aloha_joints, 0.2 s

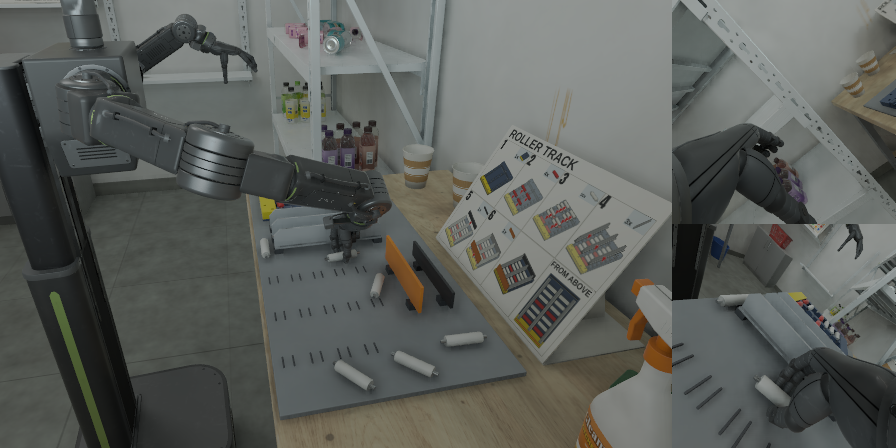R joints 83 56 -106 77 132 -62 -91, 505 -284 24, 0 0 -100, -7 100 0, 22, tips 13 22 104, 20 56 105, 5 56 105, -8 34 55, -18 33 50. L joints 133 116 -103 130 78 -68 16, 389 440 280, 31 0 -95, -95 0 -31, 81, tips 13 10 103, 18 -89 104, 3 -90 105, -11 -90 102, -24 -88 86. Torso joints 787. Base. Camera 252 -1100 541, 25 85 -46, 96 -28 0
[2.315, 2.027, -1.805, 2.275, 1.354, -1.182, 0.278, 1.00, 0.013, 0.010, 0.103, 0.018, -0.089, 0.104, 0.003, -0.090, 0.105, -0.011, -0.090, 0.102, -0.024, -0.088, 0.086, 1.440, 0.977, -1.853, 1.336, 2.301, -1.084, -1.595, 0.27, 0.013, 0.022, 0.104, 0.020, 0.056, 0.105, 0.005, 0.056, 0.105, -0.008, 0.034, 0.055, -0.018, 0.033, 0.050, 0.787, 0.000, 0.000, 0.000]

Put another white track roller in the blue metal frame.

[2.315, 2.027, -1.805, 2.275, 1.354, -1.182, 0.278, 1.00, 0.013, 0.010, 0.103, 0.018, -0.089, 0.104, 0.003, -0.090, 0.105, -0.011, -0.090, 0.102, -0.024, -0.088, 0.086, 1.439, 0.976, -1.853, 1.336, 2.301, -1.083, -1.594, 0.17, 0.013, 0.026, 0.104, 0.020, 0.052, 0.105, 0.005, 0.051, 0.105, -0.008, 0.034, 0.055, -0.018, 0.033, 0.050, 0.787, 0.000, 0.000, 0.000]
